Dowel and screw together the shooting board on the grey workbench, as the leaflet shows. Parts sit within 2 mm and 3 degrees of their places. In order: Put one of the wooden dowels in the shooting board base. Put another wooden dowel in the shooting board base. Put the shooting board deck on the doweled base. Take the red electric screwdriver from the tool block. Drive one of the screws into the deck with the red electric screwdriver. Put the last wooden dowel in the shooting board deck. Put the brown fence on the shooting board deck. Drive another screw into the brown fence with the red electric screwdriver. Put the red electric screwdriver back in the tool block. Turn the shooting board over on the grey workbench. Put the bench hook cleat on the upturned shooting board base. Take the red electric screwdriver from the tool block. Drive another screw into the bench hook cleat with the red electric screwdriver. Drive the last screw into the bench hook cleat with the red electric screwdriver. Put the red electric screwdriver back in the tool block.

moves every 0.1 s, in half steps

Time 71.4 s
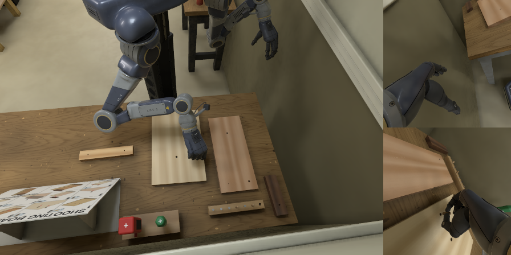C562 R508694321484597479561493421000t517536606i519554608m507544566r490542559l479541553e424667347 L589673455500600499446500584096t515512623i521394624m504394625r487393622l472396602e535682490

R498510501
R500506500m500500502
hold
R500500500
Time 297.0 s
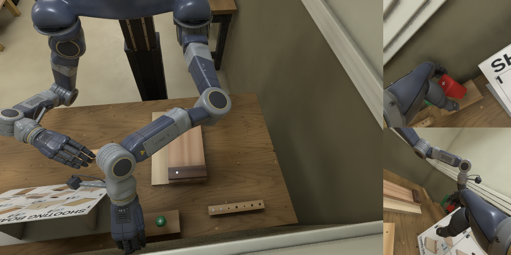C562 R417654304559577475571436470075t515501624i521592625m504592625r487592622l472594608e362677383 L461652254499600496488503599088t515505624i520402625m504402626r488402622l472401605e517619333

R501478502 L501422502e488454495
R501478502 L502428509
R501480502 L502436524
R503482503 L497456544
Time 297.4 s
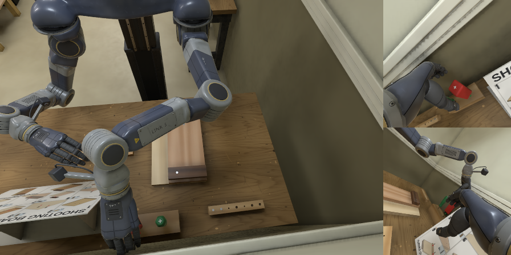C562 R416650304559577475571436470075t515501624i521592625m504592625r487592622l472594608e359675381 L461637256499600496488503599088t515505624i520402625m504402626r488402622l472401605e516610332

R503484503 L493480560
R501488502 L492494559e519500505
R501490502 L496498545
R501492502 L499500527
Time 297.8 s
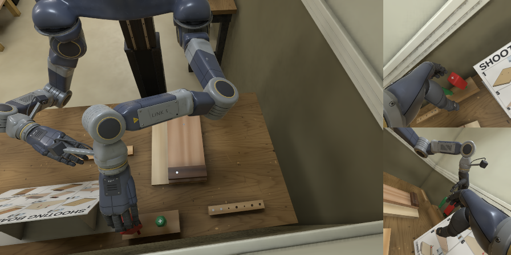C562 R417647304559577475571436470075t515501624i521592625m504592625r487592622l472594608e357674379 L459634266499600496488504599088t515505624i520402625m504402626r488402622l472401605e521610333

L500500513
hold
hold
hold
B497504500
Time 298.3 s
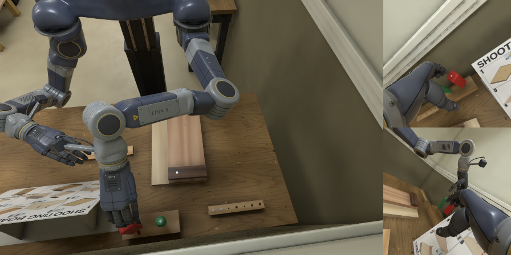C562 R417647304559577475571436470075t515501624i521592625m504592625r487592622l472594608e357674379 L459634268499600497488503599088t515505624i520402625m504402626r488402622l472401605e521610333

B490513500
B480525500
B472535501
B467541501
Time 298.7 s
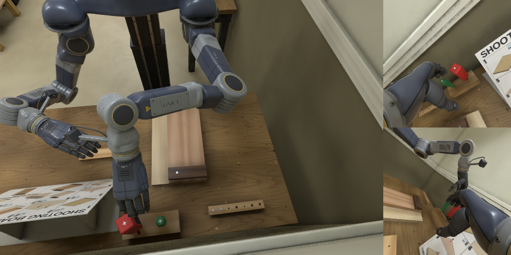C562 R425647312560576475570436470075t515501624i521592625m504592625r487592622l472594608e366674388 L467634277500600497488503599088t515505624i520402625m504402626r488402622l472401605e531610343

B466543500
B467541500
B472535500
B481525500
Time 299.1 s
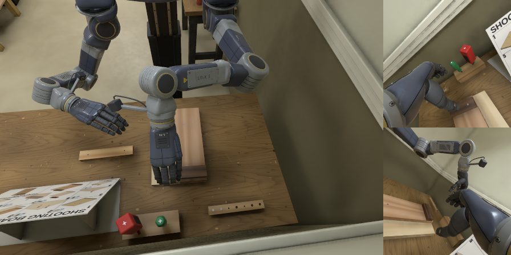C562 R442646330559577475571436471075t515501624i521592625m504592625r487592622l472594608e382674404 L484634294499600496488504599088t515505624i520402625m504402626r488402622l472401605e546610359

B490513500
hold
hold
hold
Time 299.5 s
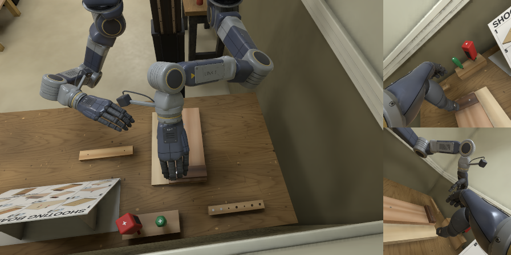C562 R444647332559577475571436470075t515501624i521592625m504592625r487592622l472594608e384674407 L487634296499600497488503599088t515505624i520402625m504402626r488402622l472401605e548610362

hold
hold
hold
hold
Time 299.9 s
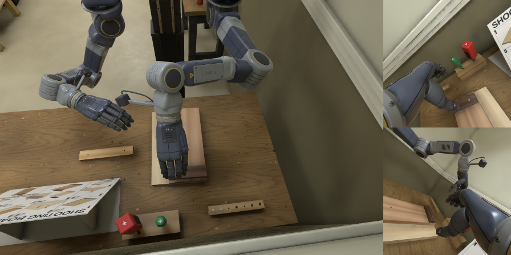C562 R444647333559577475571436471075t515501624i521592625m504592625r487592622l472594608e384674407 L487634297499600496488503599088t515505624i520402625m504402626r488402622l472401605e549610362

hold
hold
Ri500501500m500501500r500501500 L503498503i501499500
R506502498t500491500i500509500m500509500r500509500l500507497 L507488505497506503500t500507499i501494500m500492500r500492500l500494497
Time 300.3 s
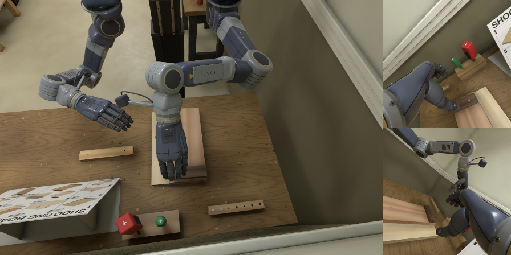C562 R444647332559577475571436470075t515501624i521592625m504592625r487592622l472594608e384674407 L486634297499600497488503599088t515505624i521402625m504402626r488402622l472401605e549610362

R511506494499498498500t501486499i500511500m500515500r500514500l500511495 L512480505491512505500
R514510489499496498500l500508496 L521480506488520507500t500506499i500494499
R514512486500496497500i500506499l500505497 L529484507486524509500
R516514479500494497500l500502499 L536498506483528511500
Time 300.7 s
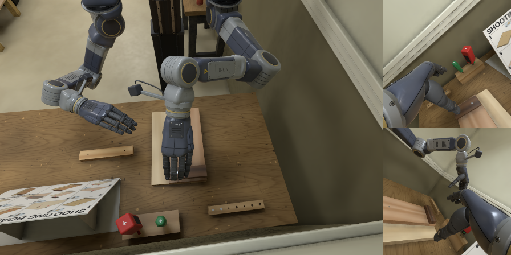C562 R446649329561576476570435472096t515488623i521604625m504606625r487606622l472603603e385674406 L490630297494599489501511599096t515512623i521395624m504394626r488394622l472395602e558613365

R518518475497494497500 L540514508483530511500
R521520472497494497500 L543524508483528511500
R525522471499494496500 L543528511485528513500e565562550
R524522467499492496500 L543530511485530513500e560564557
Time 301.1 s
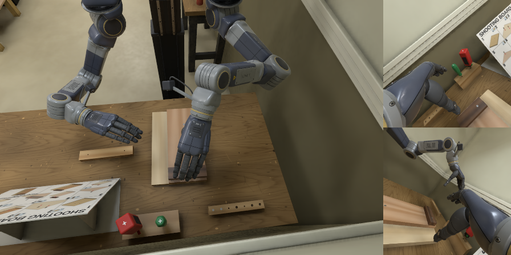C562 R451654323564574479570432476096t516488623i521604625m504607625r487606622l472604602e387674401 L498635298482596479522525594096t515512623i521394624m504394626r488394622l472395602e573626374

R523524465498492494500 L545530510483530511500e548568559
R522526467498492494500 L543530508483528511500e537566560
R522526467499492496500 L543532508483528511500e527562558
R522524467497494497500 L543532508483530511500
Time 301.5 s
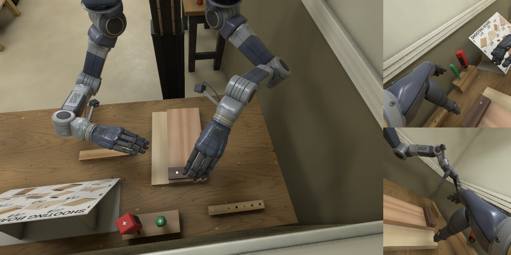C562 R456659316568571483569430481096t516488623i521604625m504607625r487606622l472604602e389672394 L506641299470591473537537585096t515512623i521394624m504394626r488394622l472395602e581640388

R523524465496494495500 L542534507483530511500
R522524464498492494500 L535536505483528511500
R520524465499492496500 L529538504483528511500
R522524467499494496500 L522542505482530510500
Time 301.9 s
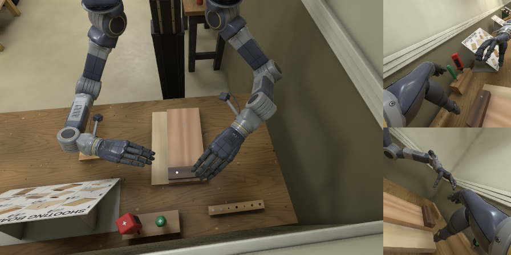C562 R462665307572568486567427487096t516488623i521604625m504607625r487606622l472604602e392670386 L515649300454583470551553567096t515512623i521394624m504394626r488394622l472395602e581653397

R523524468499494496500 L517544504482530510500
R523526468499492496500 L513546503483530511500
R519526469498492494500e515478459 L507548502483530511500
R514526476497494497500 L501550502482530510500
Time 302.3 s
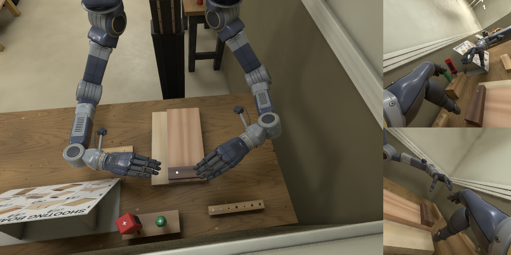C562 R467671300575565490564424491096t516488623i521604625m504607625r487606622l472604602e396667378 L518659301440575471559565547096t515512623i521394624m504394626r488394622l472395602e574661398

R510526484499496498500 L498552501482528510500
R508528491499498498500 L498550501482528510500e475496469
R506528495 L497550503483526511500e478488464
R506524498 L497550503488518507500
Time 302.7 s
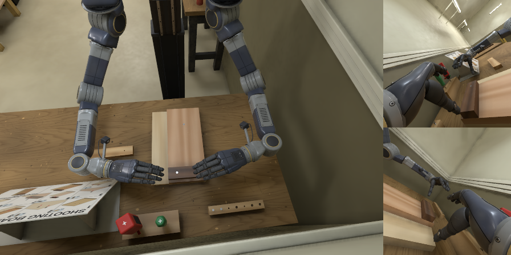C562 R469677296576564491564423493096t516488623i521604625m504607625r487606622l472604602e399665374 L517671301429566476561575525096t515512623i521394624m504394626r488394622l472395602e568662393

R503522500 L497550503494510502500
R500518503 L497546503497506500500
R500512503 L497538503
R500506503 L500520503
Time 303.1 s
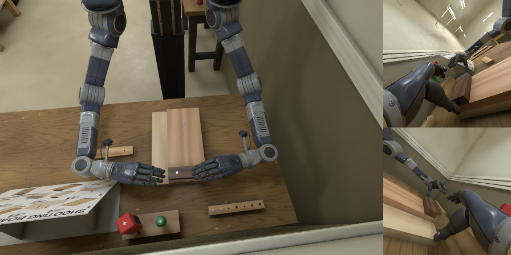C562 R469681296576564491564423493096t516488623i521604625m504607625r487606622l472604602e400666374 L516681301426564477561577519096t515512623i521394624m504394626r488394622l472395602e564662389

hold
hold
L500498503
hold
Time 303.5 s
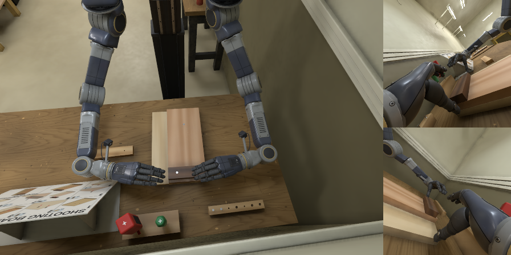C562 R469682296576564491564423493096t516488623i521604625m504607625r487606622l472604602e400666374 L516682301427564477561577519096t515512623i521394624m504394626r488394622l472395602e564662389

hold
L498500501
hold
hold
hold
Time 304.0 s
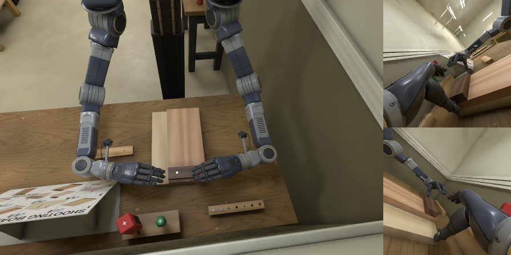C562 R469682296576564491564423493096t516488623i521604625m504607625r487606622l472604602e400666374 L516682301427564477561577519096t515512623i521394624m504394626r488394622l472395602e564662389

R500512503 L498514501
R500528503 L497530503500498500500
R503530503 L494528502
R507522502 L491520502
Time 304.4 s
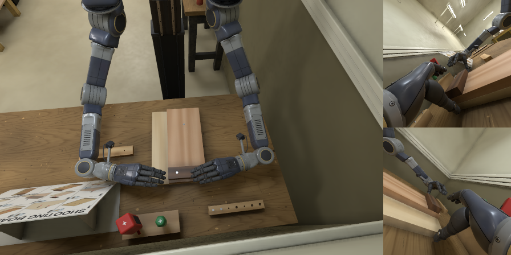C562 R469687296576564491564423493096t516488623i521604625m504607625r487606622l472604602e402666374 L515687300427564477561577520096t515512623i521394624m504394626r488394622l472395602e562663389

R514512501 L486510501
R517502502 L481502502
R518498503 L478498502
R521498506 L477498501
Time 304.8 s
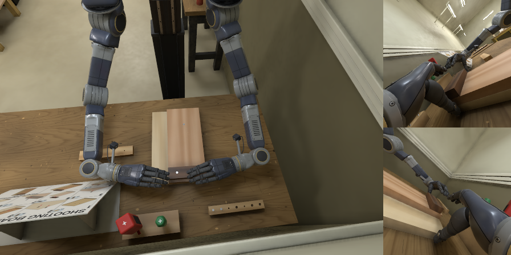C562 R473688296576564491564424493096t515484622i521604625m504607625r487606622l472604602e403667373 L512688300427564477561577520096t514516622i521394624m504394626r488394622l472395602e561663389

R525498508t500502501 L474498500
R528500505t501506502 L473500502t502494502
R531502506t502510504 L470502501t503489504
R531504506t504516507 L469504500t504485506
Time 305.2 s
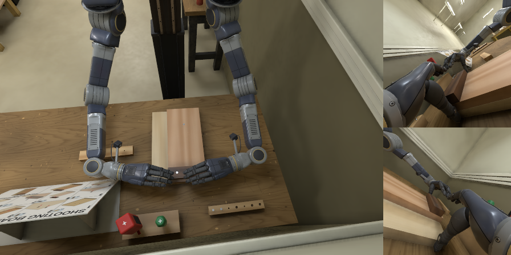C562 R477687297575566491566425493096t511472615i521604625m504607625r487606622l472604602e404667374 L509687300429566476563575520096t512525618i521394624m504394626r488394622l472395602e560664389

Rt505521509 L470504501t505481507
R518506506t506528511 Lt506477509
Rt507531512 Lt507473510
Rt508535512 Lt508470511
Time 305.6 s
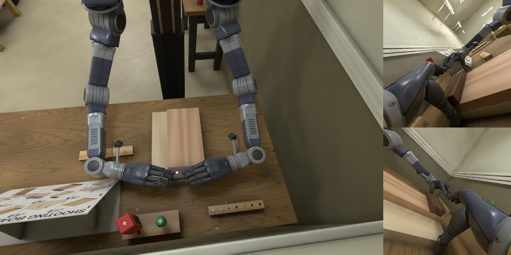C562 R477687296573567490567426492096t511472616i521604625m504607625r487606622l472604602e404667373 L508687299430567477564574521096t512528616i521394624m504394626r488394622l472395602e560664389

R518502506t509537512 L480502504t508466512
R519486507t509540512e505498496 L480486504t509462512e497500497
R521466506t509543512e499496496 L478468502t509459512
R521444506t509545512 L480448504t510456512
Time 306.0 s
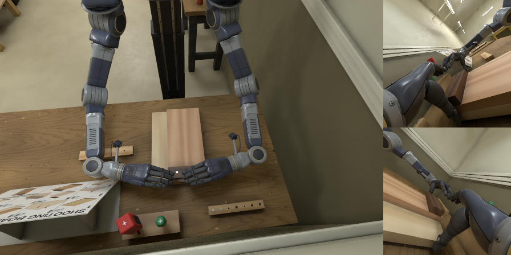C562 R477684295573568491567426492096t513473616i521604625m504607625r487606622l472604602e403666373 L508684298430567477564574521096t513527616i521394624m504394626r488394622l472395602e562663389

R519432510t509546512 L479434507t509455512
R519420510 L478418505t510454512
R518408506 L476404502
R521400503e495478478 L477398501t509455511e510478484
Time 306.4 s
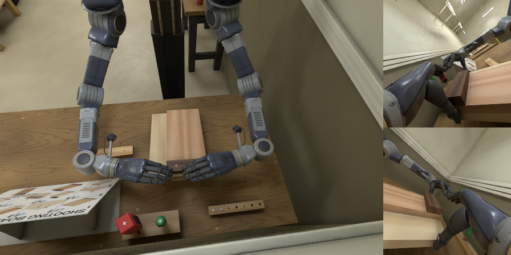C562 R476667295573567490567426493096t513475617i521604625m504607625r487606622l472604602e400664372 L508667298430567477564574521096t514526617i521394624m504394626r488394622l472395602e565661389

R524398506e494474477 L479398499e512474483
R523396509e496474477 L476396499e505472478
R525396511e499472477 L473394499e501470476
R525396511e502468475 L473394502e500468474
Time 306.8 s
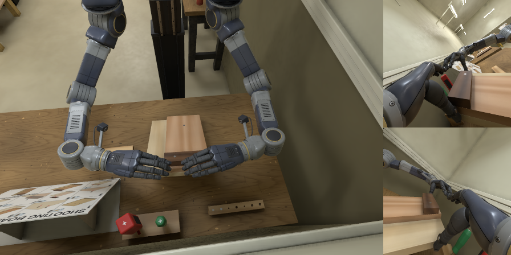C562 R476646294573568490567426493096t512475617i521604625m504607625r487606622l472604602e396656367 L509646297430568477564574521096t513525617i521394624m504394626r488394622l472395602e569653385

R525400508e505466472 L473398505e500466474
R525404508t511544511e508466472 L471402506e498468476
R525410508e510468474 L474410506e496470477
R523424509e511474478 L474424506t511455511e493476479
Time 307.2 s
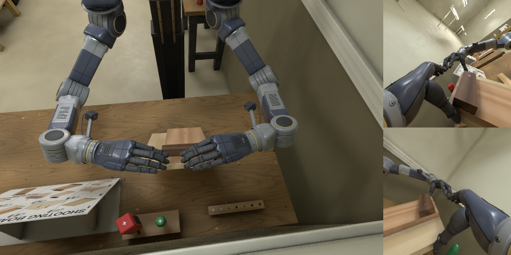C562 R476628294573568490567426493096t513475617i521604625m504607625r487606622l472604602e394647361 L508627297430568477564574521096t513526617i521394624m504394626r488394622l472395602e572644381

R525438511t511545511e513480484 L474440506e490482482
R525448511e514486486 L474448506e489486486
R525454511t511545511e515488487 L477454506t511455511e489488486
R523460512e514492489 L477460506
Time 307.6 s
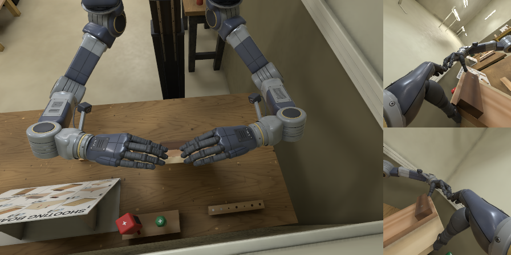C562 R476618293573567490567426493096t513475617i521604625m504607625r487606622l472604602e394641359 L509618297430567477564574521096t514526617i521394624m504394626r488394622l472395602e573638379

R523464512e514496491 L475466505
R523468512e514496491 L474470506t508455511
R523470512t511545511 L475470508
R524470514 L475468508
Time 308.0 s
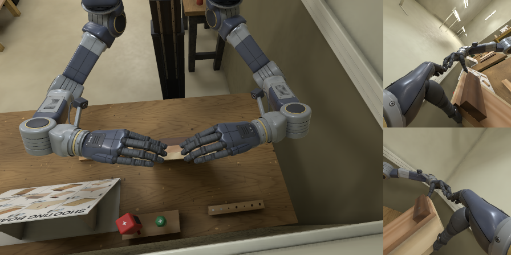C562 R476613293573567490567426493096t513475617i521604625m504607625r487606622l472604602e394638357 L509613296430567477564574521096t515526617i521394624m504394626r488394622l472395602e573635378

R524470514t512546511 L477468506t507455511
R523480512
R523488512 L474486506t507455511
hold
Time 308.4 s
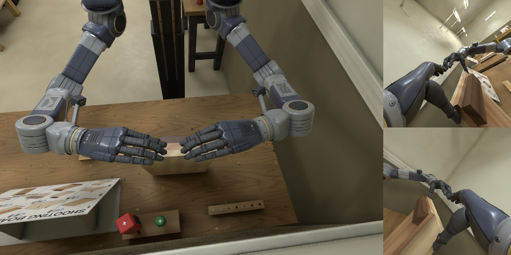C562 R476611293573567490567426493096t514475617i521604625m504607625r487606622l472604602e394636357 L509611296430567477564574520096t513526617i521394624m504394626r488394622l472395602e573633377

hold
hold
R524500514t511546510 L476500509
R524508516 L476506515t510455511
R523510531t511546510 L475508526t511456511
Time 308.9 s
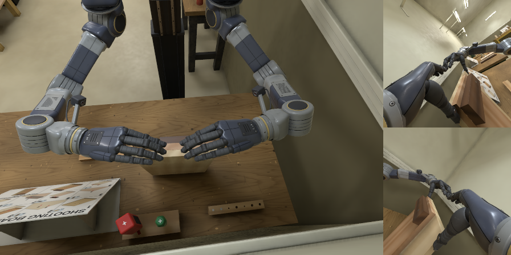C562 R476611294573567490567426493096t513476618i521604625m504607625r487606622l472604602e394637357 L509611297430567476564574520096t510525617i521394624m504394626r488394622l472395602e574634377

R524512542 L472510536t513457511
R525512549e494540521 L472512544t515457511
R526514554t514542508e494542524 L470514551e507544528
R526516556e496548527 L468516552t517459510e506544529
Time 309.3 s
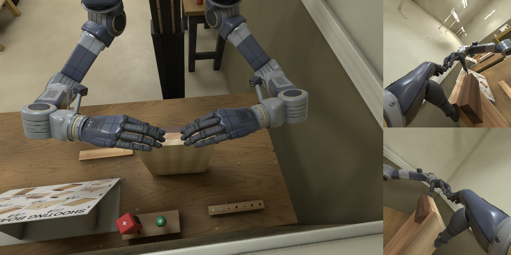C562 R475612302572568489568427493096t511480620i521604625m504607625r487606622l472604602e389640361 L508612306431568476565573520096t508522618i521394624m504394626r488394622l472395602e578638383

R526518559503496487500t515541508e497552528 L467518551t518460510e500550528
R525524568e495558535 L464524561t520461510e500558534
R521530579t517540508e494564546 L465530573t521460510e500566544
R518538591e495572556 L464536585t521460510e497574557
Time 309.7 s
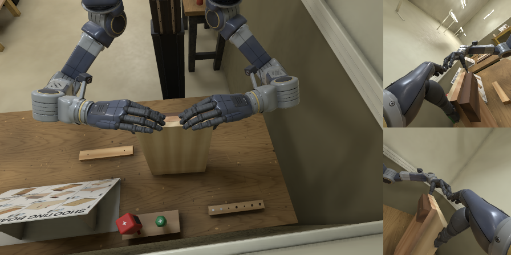C562 R473615315572568490568427493096t513480620i521604625m504607625r487606622l472604602e384647368 L507615318431568476565573521096t512523618i521394624m504394626r488394622l472395602e582645391

R518544597t515541508e498580567 L462542592t519459510e493578563
R520550593e507582572 L463550587t515457510e484582568
R522558586t508543508e517584577 L464560579t510456510e473586571
R521568576t504545509e526588585 L466570569t506454511e461590579
